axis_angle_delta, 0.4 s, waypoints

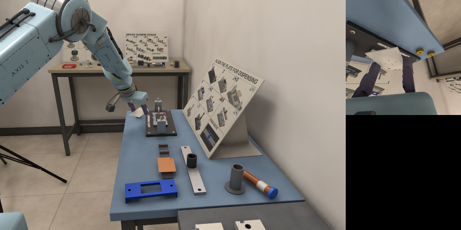R 657 -328 82, 33 -24 -91, 55 84 -3, 48. Camera -252 -386 436, 92 -10 -39, -10 -99 2

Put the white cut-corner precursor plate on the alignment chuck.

position: 2.2 -4.7 -0.1; rotation: 0.08 0.10 0.99 23.3; gripper: 3.9
